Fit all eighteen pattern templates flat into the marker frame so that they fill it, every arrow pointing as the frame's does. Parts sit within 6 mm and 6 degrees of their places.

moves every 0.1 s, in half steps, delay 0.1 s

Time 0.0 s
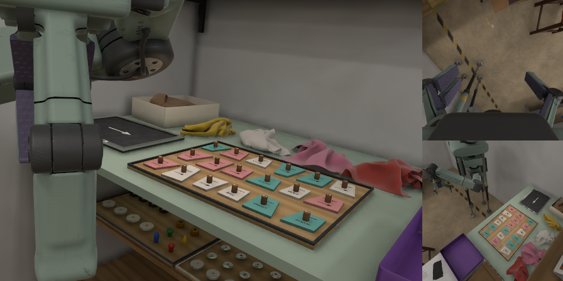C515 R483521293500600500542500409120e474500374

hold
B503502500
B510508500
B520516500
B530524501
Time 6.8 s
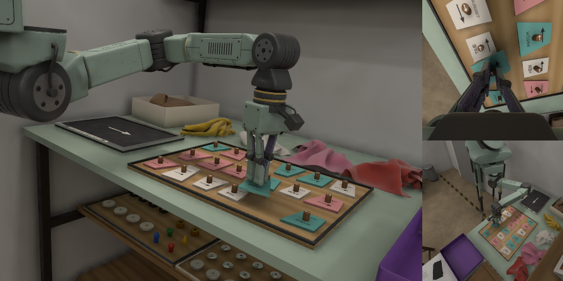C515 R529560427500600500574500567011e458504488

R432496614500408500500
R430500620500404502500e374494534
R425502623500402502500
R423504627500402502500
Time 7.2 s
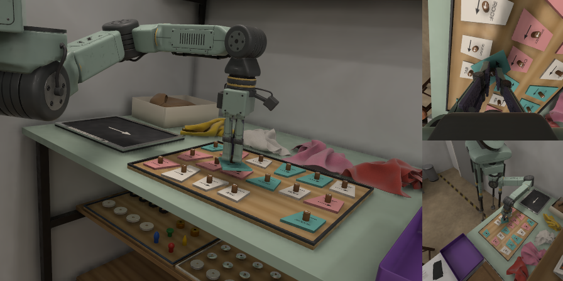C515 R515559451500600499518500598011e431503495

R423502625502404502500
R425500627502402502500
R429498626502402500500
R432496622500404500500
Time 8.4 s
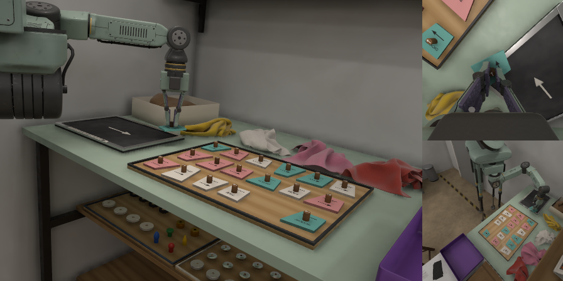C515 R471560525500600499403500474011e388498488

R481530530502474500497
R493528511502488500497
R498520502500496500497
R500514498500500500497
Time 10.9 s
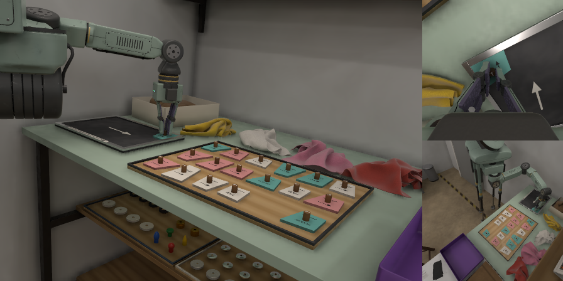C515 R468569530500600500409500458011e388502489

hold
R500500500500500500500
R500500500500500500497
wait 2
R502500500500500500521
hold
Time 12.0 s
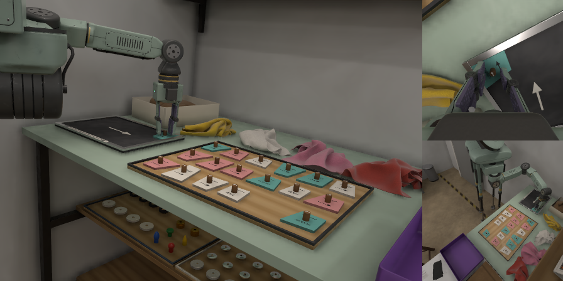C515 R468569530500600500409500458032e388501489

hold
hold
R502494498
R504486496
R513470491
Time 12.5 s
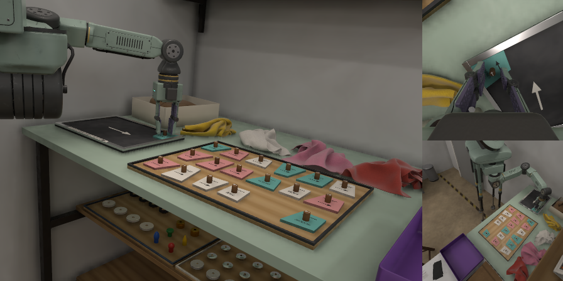C515 R469568530500600500409500458032e388501489

R524460484
R543460472
R562468458
R586478442
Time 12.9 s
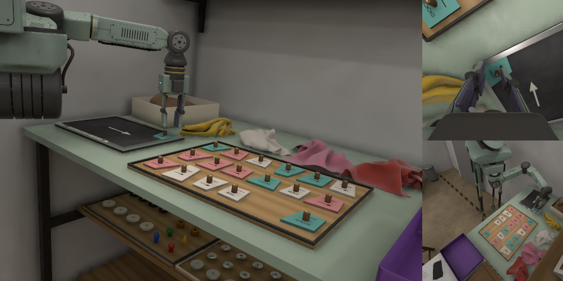C515 R477561524500600500409500458032e394496489

R601488430e568514523
R610496427e580526526
R609502431
R609500431
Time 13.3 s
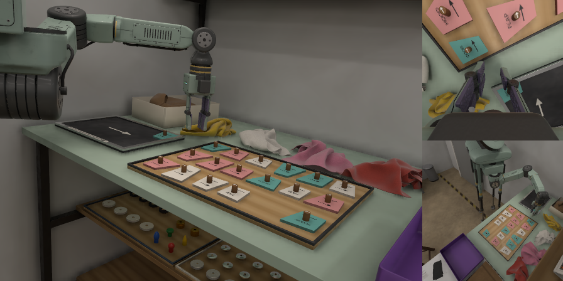C515 R499559510499600500409499458032e410498494

R608500428
R608498424
R612498421
R614500421
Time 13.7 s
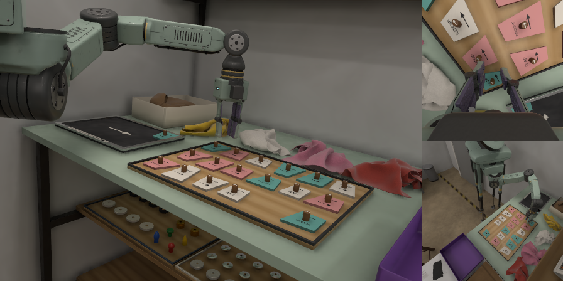C515 R522559494499600500409499458032e432497493

R616502421
R619502417
R617502415
R617502419
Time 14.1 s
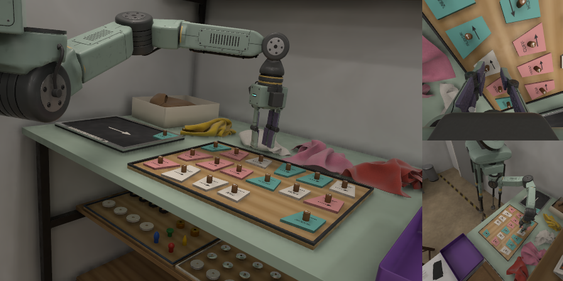C515 R548559475499600500409499458032e456498487

R618504423
R618504425
R614504425
R608506428
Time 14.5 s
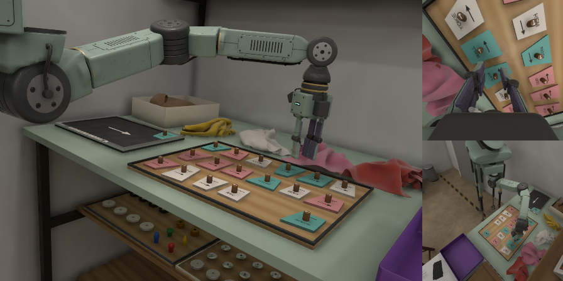C515 R569560462499600499409499458032e480502471

R595514433
R575520449
R554520465
R530516483
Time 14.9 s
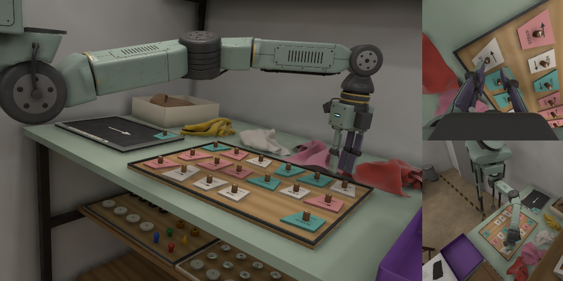C515 R586563450499600500409499458032e496508454

R515512491
hold
hold
hold
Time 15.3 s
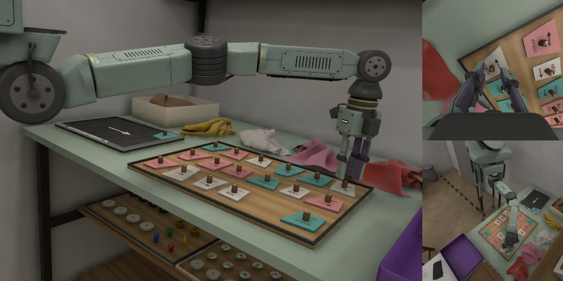C515 R587565449499600500409499458032e497509452

hold
R500510502
R500520502
R500528502
R500524500500500500476
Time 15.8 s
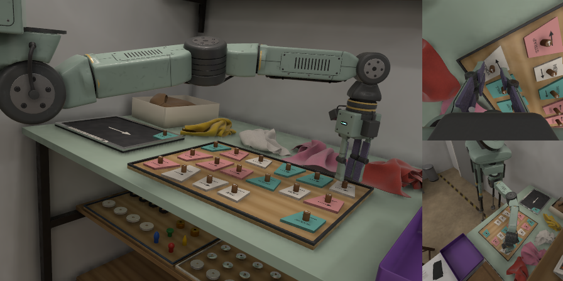C515 R587567449500600500409500458032e497510453

R502516500
R502510500
hold
hold
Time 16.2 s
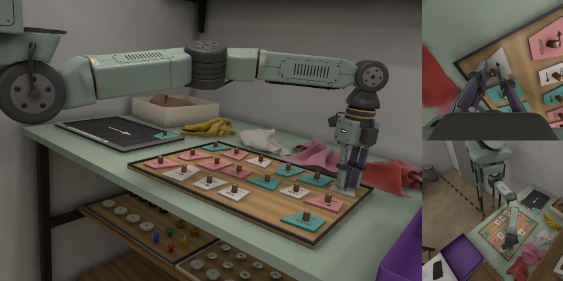C515 R588570449500600500409500458014e498512453

hold
hold
R500500500500500500496
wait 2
R500494502
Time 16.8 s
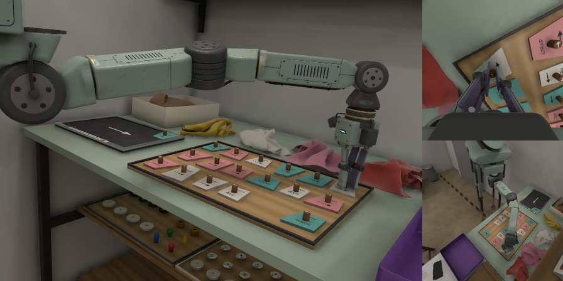C515 R588570449500600500409500458011e498512453

R498486504
R489474507
R479464514
R459458526
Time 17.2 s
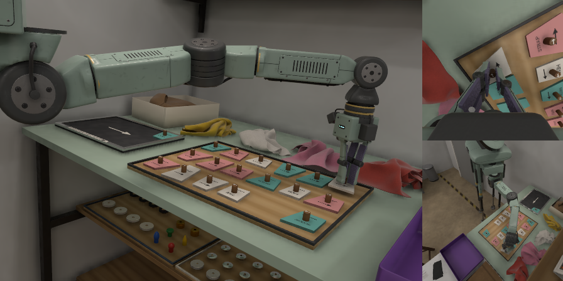C515 R586566451500600500409500458011e495509456

R438462540
R416472556
R403484567
R394494574e395484588
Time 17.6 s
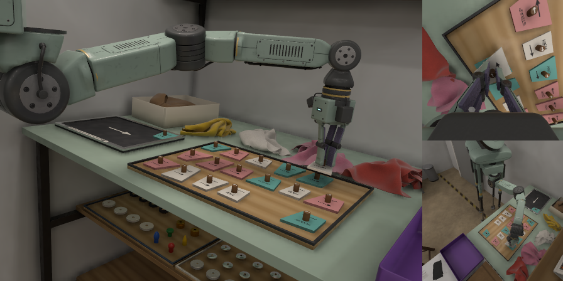C515 R570560461501600501409501458011e480502472

R385500581e389490581
R383502583
R381502583
R381500583
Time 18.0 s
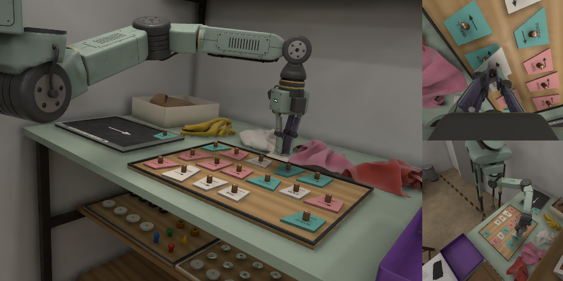C515 R546560478501600500409501458011e456499487

R381498581
R384498579
R384500579
R384498579
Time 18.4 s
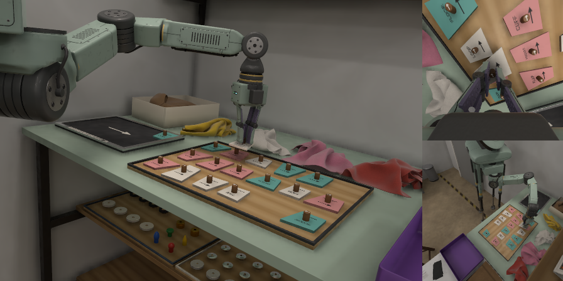C515 R522560494500600500409500458011e432497493

R388496577
R390496577e399508502
R392498578
R388500577
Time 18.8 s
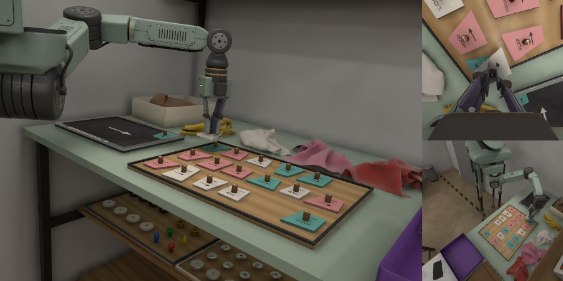C515 R499559510500600500409500458011e410498494

R386502575
R388504573
R388508575
R394512572
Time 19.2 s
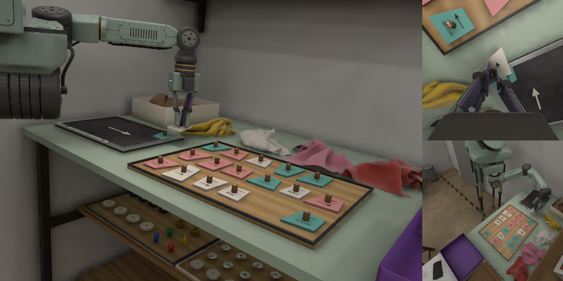C515 R476560525500600500409500458012e392500490

R403516567
R427520551
R446526537
R472526519
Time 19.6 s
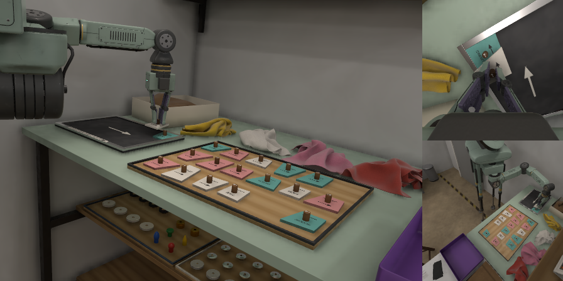C515 R459564537500600500409500458012e383503488

R485522509
R496516502
R498510500
R502506500
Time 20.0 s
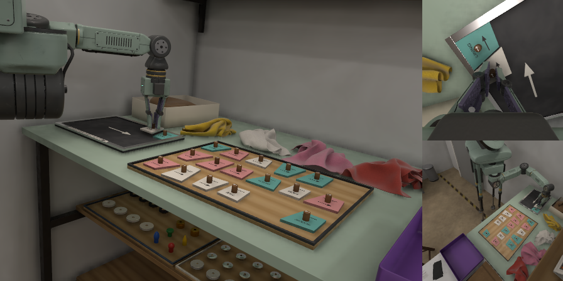C515 R457568538500600500409500458011e382505488

hold
R502502500
R500502500
hold
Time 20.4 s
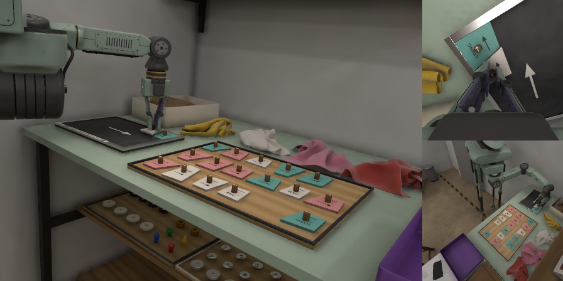C515 R458568538500600500409500458011e382505488

R500500500
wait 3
R500502502
R500504500
R500506500
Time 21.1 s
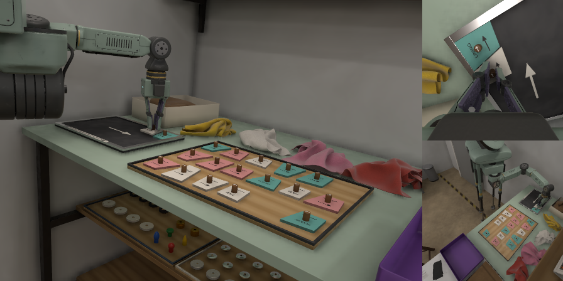C515 R458569538500600500409500458011e382506488

R500506500
R500506500
R502504500
R504504502
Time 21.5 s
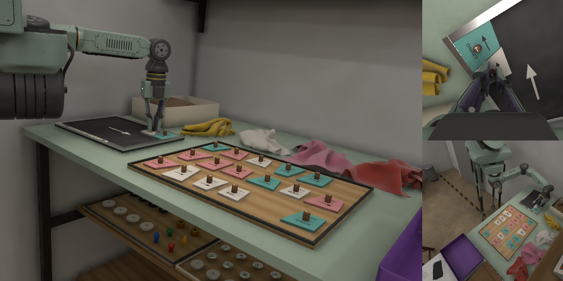C515 R458570538500600500409500458011e382506488

R504502502
hold
hold
R502500500500500498520
hold
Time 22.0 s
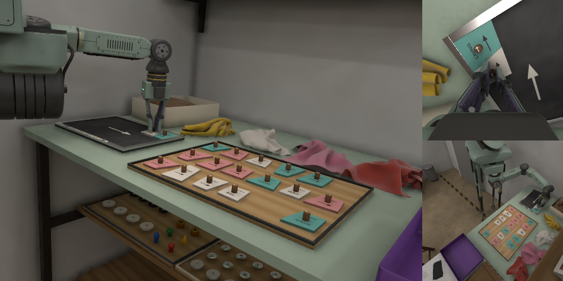C515 R458570538499600500409499458011e383506488

hold
hold
hold
hold
